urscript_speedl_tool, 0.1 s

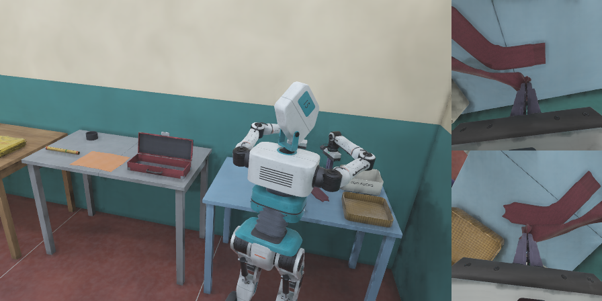R 710 954 1863, 0 100 0, -27 0 96, 3. L 531 954 2048, 7 97 21, -95 0 30, 4. Base. Camera 1895, 2 40 91, 100 -5 0

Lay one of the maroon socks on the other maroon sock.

speedl(in_tool([0.062, -0.036, 0.131, 0.00, 0.00, 0.00]), a=5) # right
rq_move(254) # right
speedl(in_tool([0.080, 0.026, 0.121, 0.02, 0.22, 0.03]), a=5) # left
rq_move(252) # left
set_base([0.000, 0.000, 0.00])
